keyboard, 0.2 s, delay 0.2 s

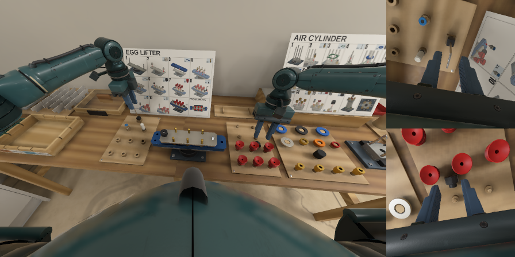R 266 390 307, -5 96 -26, -98 0 20, 33. L -262 348 449, 0 100 0, 7 0 100, 29. Base. Head 0 49. Camera 455, 0 75 66, 100 0 0

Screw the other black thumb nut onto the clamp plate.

R> f6 w1
